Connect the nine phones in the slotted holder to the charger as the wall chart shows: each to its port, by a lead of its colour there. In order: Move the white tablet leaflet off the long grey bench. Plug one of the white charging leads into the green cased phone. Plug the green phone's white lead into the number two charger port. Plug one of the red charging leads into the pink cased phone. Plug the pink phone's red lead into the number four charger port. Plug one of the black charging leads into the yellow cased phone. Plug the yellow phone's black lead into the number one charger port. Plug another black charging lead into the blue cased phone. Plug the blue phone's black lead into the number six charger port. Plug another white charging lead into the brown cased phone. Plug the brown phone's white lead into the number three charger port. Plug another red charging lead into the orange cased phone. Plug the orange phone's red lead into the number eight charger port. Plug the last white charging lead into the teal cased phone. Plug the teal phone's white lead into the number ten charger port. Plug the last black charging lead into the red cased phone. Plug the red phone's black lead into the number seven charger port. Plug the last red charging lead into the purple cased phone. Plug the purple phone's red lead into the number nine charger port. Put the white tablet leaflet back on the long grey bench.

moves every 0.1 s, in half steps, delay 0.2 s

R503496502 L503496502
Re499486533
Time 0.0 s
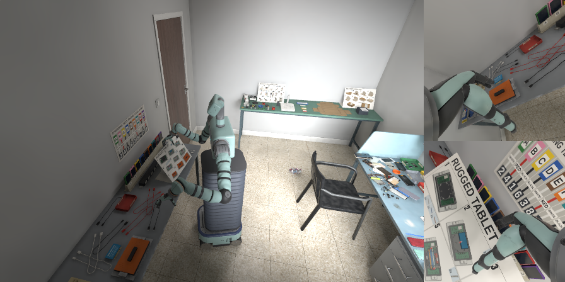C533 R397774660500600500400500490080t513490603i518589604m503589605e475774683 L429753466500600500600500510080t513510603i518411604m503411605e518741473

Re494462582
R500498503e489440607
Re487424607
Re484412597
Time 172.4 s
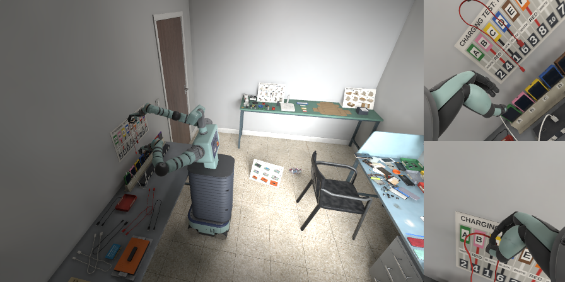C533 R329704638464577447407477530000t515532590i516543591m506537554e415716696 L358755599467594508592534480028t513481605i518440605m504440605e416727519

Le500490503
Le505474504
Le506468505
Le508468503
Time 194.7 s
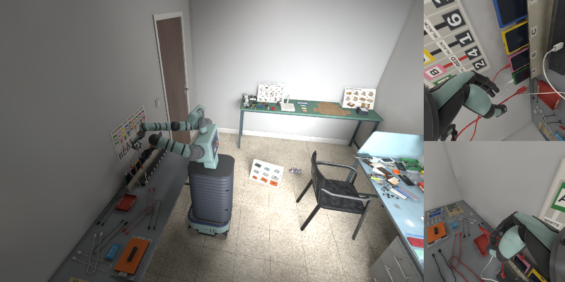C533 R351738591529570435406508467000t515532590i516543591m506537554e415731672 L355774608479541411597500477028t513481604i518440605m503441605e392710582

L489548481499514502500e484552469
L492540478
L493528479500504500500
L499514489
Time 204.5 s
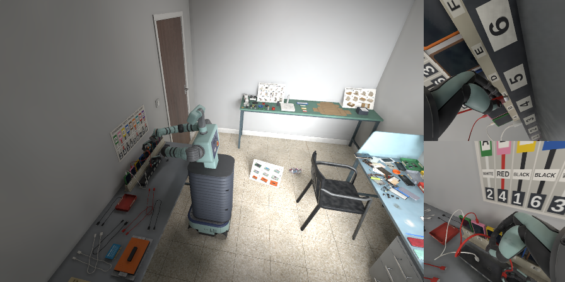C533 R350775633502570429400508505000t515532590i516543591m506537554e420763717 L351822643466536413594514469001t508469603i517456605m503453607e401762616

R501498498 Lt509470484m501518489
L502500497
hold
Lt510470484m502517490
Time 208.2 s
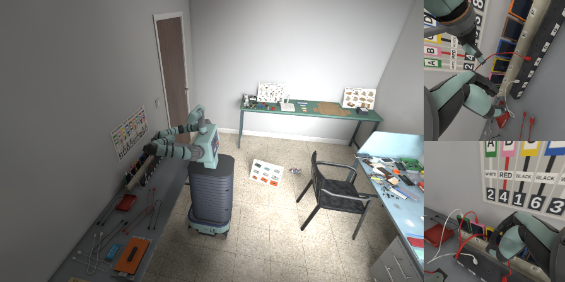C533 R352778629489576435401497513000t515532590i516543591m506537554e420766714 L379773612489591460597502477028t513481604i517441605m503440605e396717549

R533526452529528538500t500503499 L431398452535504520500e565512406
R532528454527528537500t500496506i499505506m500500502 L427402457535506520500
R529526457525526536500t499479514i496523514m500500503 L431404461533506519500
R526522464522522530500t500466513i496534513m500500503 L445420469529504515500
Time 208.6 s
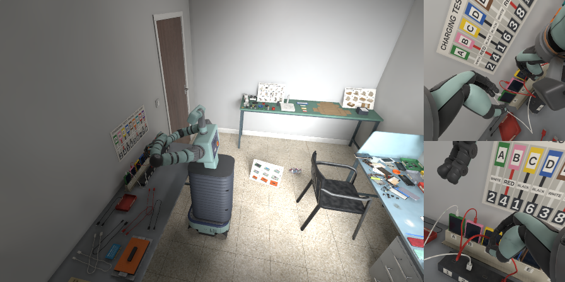C533 R357784620457579457410467528000t515532590i516543592m506537554e420774700 L364752602477596487595520477028t513481604i517441605m503440605e410719527

R521514473518516522500t499472508i498532506m500499506e508514445 L459438478521504512500
R513506487512510514500t498483501m500500505 L477462487513502510500
R504496498t498492499i501507499 L489482494
R500490503t499496500 L497492500503500502500
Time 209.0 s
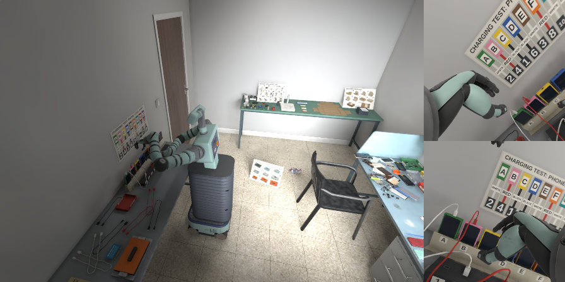C533 R361788613437574476423445533044t514501605i512579606m506536560e422778688 L352737596468595506592533479028t513481604i517441605m503440605e416719521

R501488506
R501488506502500501500t500499500 L503496502
R501486506
R502486507
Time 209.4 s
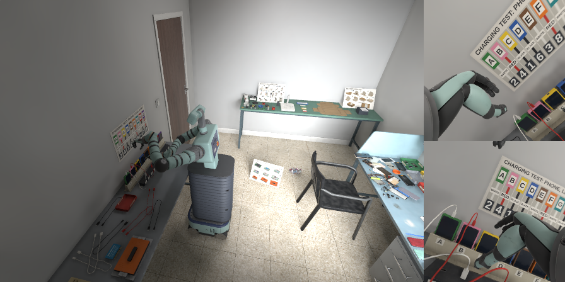C533 R361787613436573478424444533052t512495605i513583605m506537562e422778688 L351736595466594508592535480028t513481604i517441605m503440605e416720520

R505482507
R515470510
R527458511e501500506
R530450514e499500504
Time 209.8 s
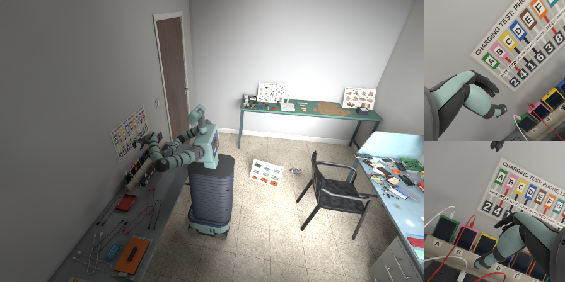C533 R361783614436573478424443533052t513495604i513583605m506537562e422778689 L351736595466594508592535480028t513481604i517441605m503440605e416720521

R532446515e500500503
R527438521e499498502
R519430525e496492502
R511438524e494490501
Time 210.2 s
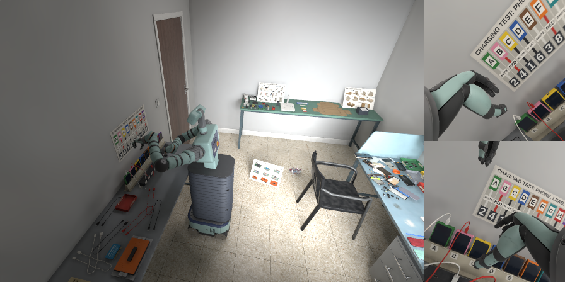C533 R367772617436573478424443533052t513495604i513583605m506537562e422778690 L351736595466594508592535480028t513481604i517441605m503440605e416719520

R506452518e494490501
R504474511e496492499
hold
hold
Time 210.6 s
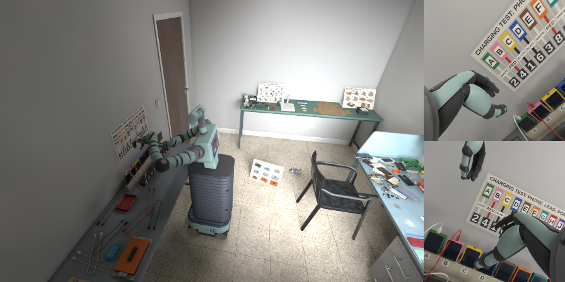C533 R369761622436573478424443533052t513495604i513583605m506537562e421776690 L351736595466594508592535480028t513481604i517441605m503440605e416720521

R503496500
hold
hold
R505498504 L505496504
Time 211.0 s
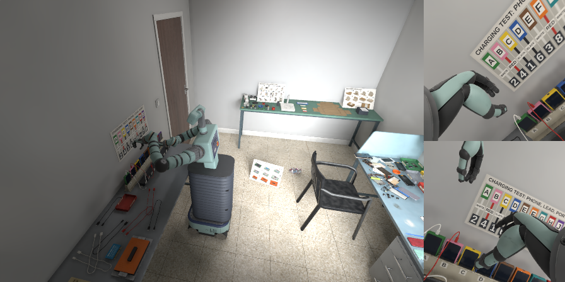C533 R369761622436573478424443533052t513495604i513583605m506537562e421776690 L351736595466594508592535480028t513481604i517441605m503440605e416720521

R503498505 L503496505
hold
hold
hold
R507492521501500498500t500504498i500494495 L506498502
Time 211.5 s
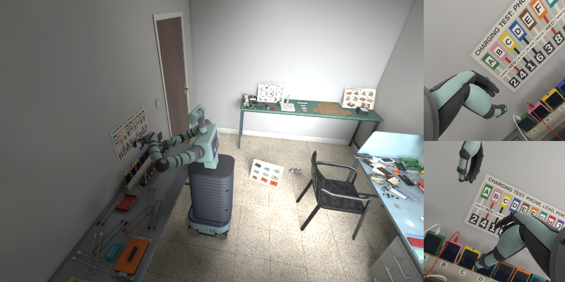C533 R369761622436573478424443533052t513495604i513583605m506537562e421776690 L351736596466594508592535480028t513481604i517441605m503440605e416720521

R509488543504500495500t500508494i500488488 L508502503
R511486570506502492500t500513487i500488487e506510541 L508504506
R513482592509502489500t500511488i500491491e509510553 L508504506
R515478606512502489500t500510492i501491497e514514557 L509506507
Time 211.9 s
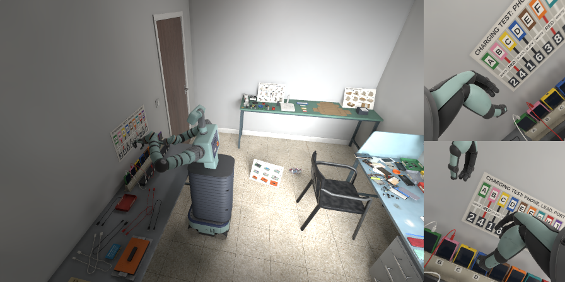C533 R371759631438576480423445532036t513505599i513570595m506537562e422778696 L352737596466594508592535480028t513481604i517441605m503440605e416720521

R516478612512502489500t501509497i501490499e518514558 L509508507
R516478612512502489500t501511499i501489500e518512555 L511508506
R517478613513502487500t502510500i501495500e519510551 L511508506
R517478613513502487500i501496500e520508549 L509508505
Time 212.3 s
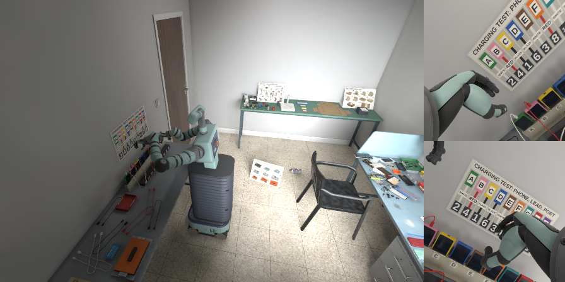C533 R374755655445582487418450528018t514517591i514558592m506537562e426781708 L353739597466594508592535480028t513481604i517441605m503440605e416720521

R516478615511502486500t500504500e520502549 L509508505
R516478615511502486500t499495499i500497499e519496551 L511508506
R516478615513502487500t499497498i500495498m500499498e521478573 L509508507
R516478615513502487500t501502499i500499500m500499500e534446614 L509508507
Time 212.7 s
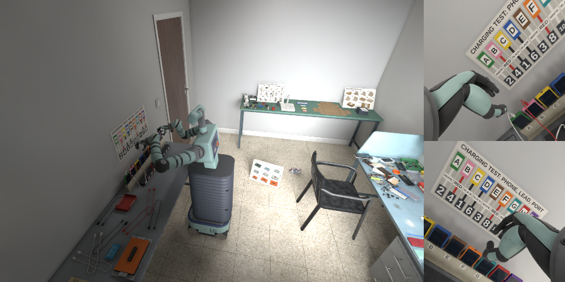C533 R378751680454588494413456524010t514523591i515554591m506537562e430782719 L355741598466594508592535480028t513481604i517441605m503440605e416721520

R517478613512502489500t501503500i500501501e552428631 L509506507
R517478608512502489500t501503501e554446599 L511506506
R517480595509502489500t499500500i500499500e542474556 L511506506
R511482570506502492500t500501500i500501500e528490530 L506504502
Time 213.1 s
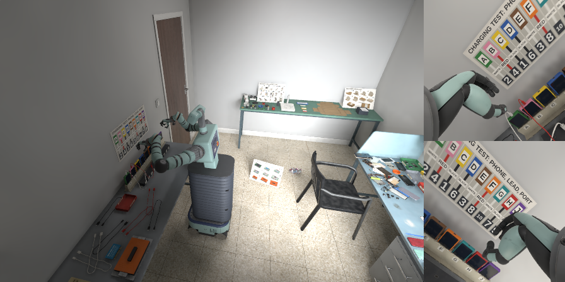C533 R381747705462592503410462521008t515524590i515553592m506536562e441770744 L356744600466594508592535480028t513481604i517441605m503440605e416721520

R507488546505502494500e516496515 L504504501
R505494522i500501500
R503496505
hold
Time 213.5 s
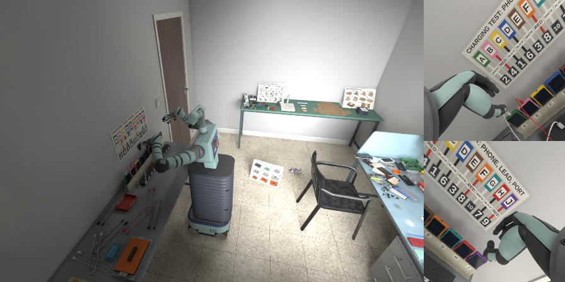C533 R383745716467594507408466521008t515525590i515554592m506536562e445769748 L357745600466594508592535480028t513481604i517441605m503440605e415722521

hold
hold
hold
L501496498
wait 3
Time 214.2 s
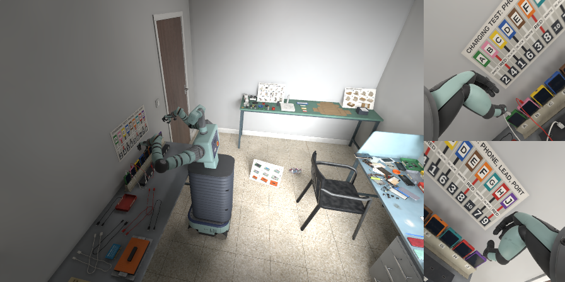C533 R383745716467594507408466521007t515525590i515554592m506536562e445769748 L357745600466594508592535480028t513481604i517441605m503440605e415721521

R501496496502498501500 L503498500
R498492486504496501500e496486505
R496484469506492502500e498458516
R495478455508490503500e500434523
R495480448510488503500e505412529
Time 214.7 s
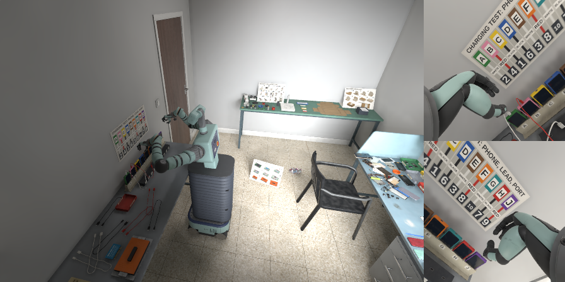C533 R383745714466594508408465518007t515525590i515554592m506536562e445764750 L357745600466594508592535480028t513481604i517441605m503440605e415722520

R496488453510488500500e516392531
R498498473508492499500e534386532
R501504498503498500500e553386530
R505508522497504498500e566398527 L503496500
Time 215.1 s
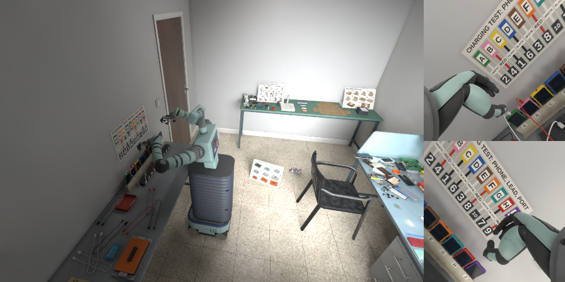C533 R381742704464592514407463508007t515525590i515554592m506536562e449741757 L357745600466594508592535480028t513481604i517441605m503440605e415721520

R509506540490508497500e575414521 Le499500502
R511506550486510499500e576436517
R513502548487510500500e565454511
R511500537490508500500e548472507
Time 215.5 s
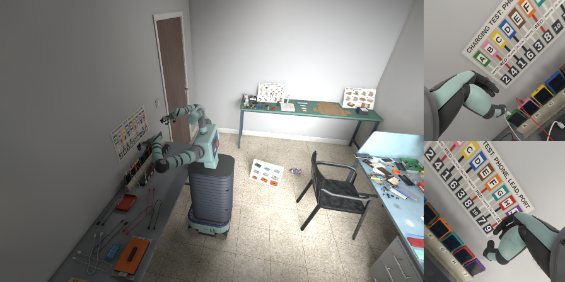C533 R381744710466593512407465514007t515525590i515554592m506536562e464722761 L357745600466594508592535480028t513481604i517441605m503440605e416721520

R508498519493504499500e526486503
R503496505
hold
hold
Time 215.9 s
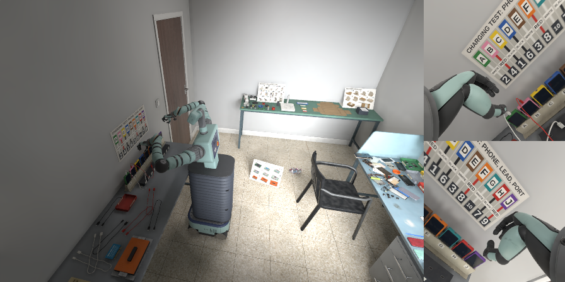C533 R383745716467594507408466520007t515525590i515554592m506536562e471717762 L357745600466594508592535480028t513481604i517441605m503440605e416721520

hold
B500501501
B498510510
B494524525
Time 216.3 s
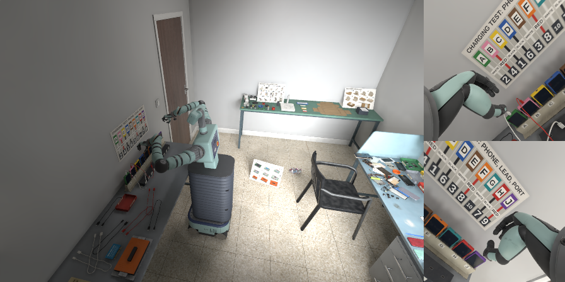C533 R383745716467594507408466520007t515525590i515554592m506536562e471717762 L357745600466594508592535480028t513481604i517441605m503440605e416721520

R501494486502500501500 B490537540
R503490477 B487547550
B486551553
B486549551
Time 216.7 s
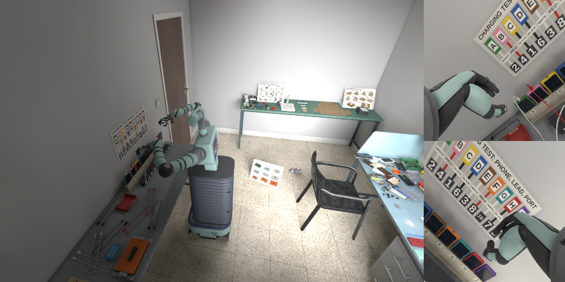C533 R375745689466594504406466510007t515525590i515554592m506536562e457717743 L362745570466594504593535490028t513481604i517441605m503440605e431721496

B488541544
B492529531
B497514516
B500510511
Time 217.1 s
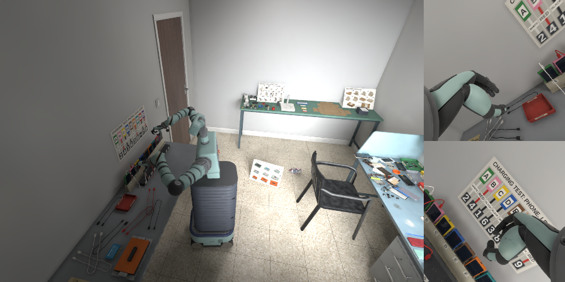C533 R371744652466594500406466497007t515525590i515554592m506536562e445718720 L374745532465594500594535503028t513481604i517441605m503440605e449721471

B500519521
B500534535
B500546547
B499552554
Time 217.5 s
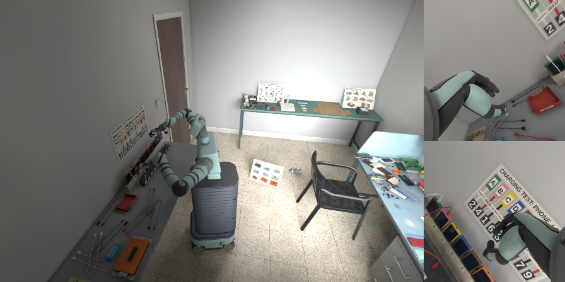C533 R366746640466594495406466492007t515525590i515554592m506536562e437718706 L377744521466594496593534509028t513481604i517441605m503440605e458721459

B499552554
B499546547
B499534536
B500519521
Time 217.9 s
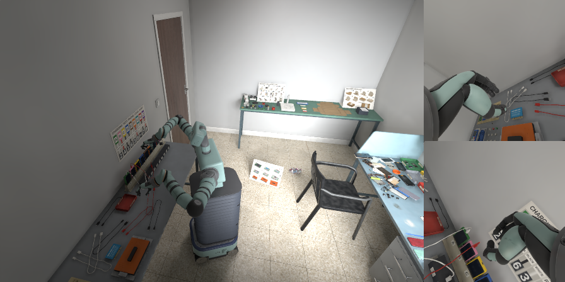C533 R364745594467594493409466477007t515525590i515554592m506536562e424717681 L392746478466594493591535523028t513481604i517441605m503440605e478721438

hold
hold
hold
hold
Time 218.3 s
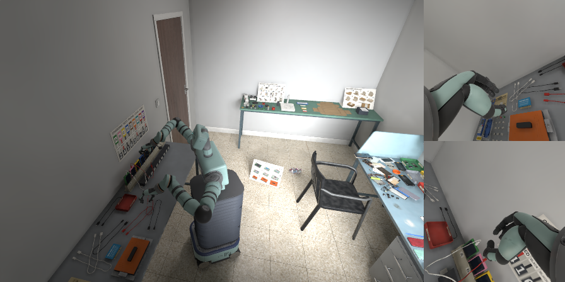C533 R364745584467594490410466473007t515525590i515554592m506536562e420718666 L398745469467594490590535527028t513481604i517441605m503440605e488721428

hold
hold
hold
hold
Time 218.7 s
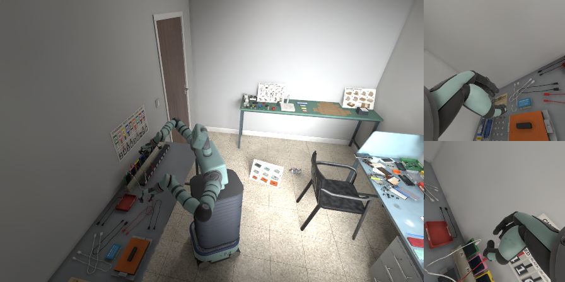C533 R365745583467594490410466473007t515525590i515554592m506536562e419718666 L399745468467594490590535527028t513481604i517441605m503440605e488721428

hold
hold
Re494510498
Re486532499
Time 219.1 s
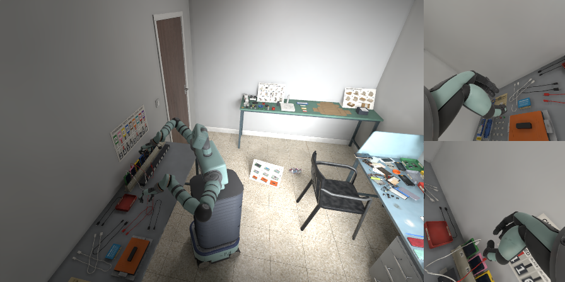C533 R364745583467594490410466473007t515525590i515554592m506536562e419718666 L398745468467594490590535527028t513481604i517441605m503440605e488721428

Re479544494
Re478550495
Re475560490 Le497500500
Re472566483
